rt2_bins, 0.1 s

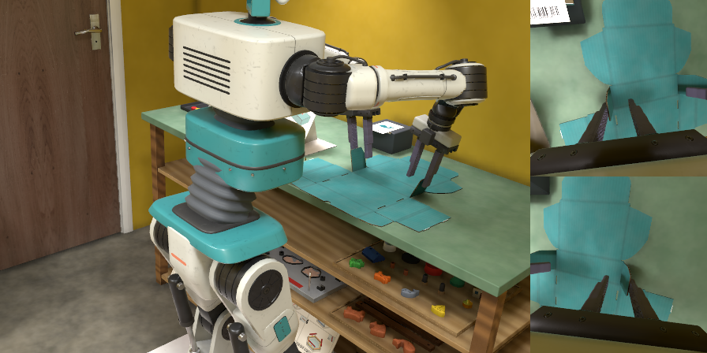R 566 -133 61, 1 22 -98, -2 -98 -22, 46. L 573 85 62, -1 -21 -98, -2 -98 21, 46. Base. Camera -787 -1018 722, 61 69 -40, 76 -65 4

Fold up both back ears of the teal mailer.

0 129 143 126 145 128 129 163 128 113 126 110 129 128 163 128 128 128
